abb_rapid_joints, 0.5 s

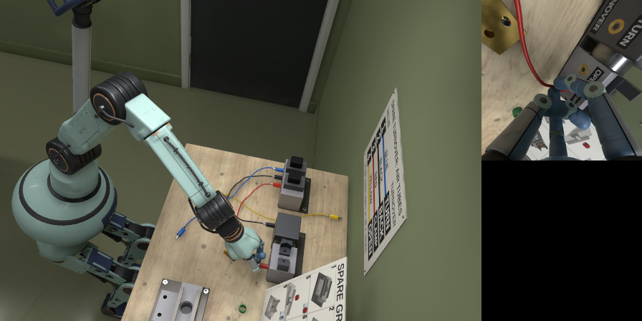R joints 29 19 97 38 28 -52, 551 -251 54, 54 -5 -84, 83 -8 55, 19, tips 0 28 102, 8 -9 141, -8 -9 142. Torso joints 177. Camera 454 -812 1137, 1 65 -76, 99 10 10
MoveAbsJ [29.5,18.6,97.5,38.2,28.3,-52.2], vmax, fine, tool0;
g_MoveTo 18.8;
Set_thumb [0.0,28.3,102.1];
Set_index [8.3,-8.7,141.4];
Set_middle [-8.3,-8.6,141.7];
Set_torso [177.0];

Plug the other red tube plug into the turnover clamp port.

MoveAbsJ [29.4,18.5,98.0,39.1,27.6,-53.1], vmax, fine, tool0;
g_MoveTo 14.3;
Set_thumb [0.0,27.9,100.5];
Set_index [-7.9,-3.2,135.4];
Set_middle [8.6,-3.0,135.3];
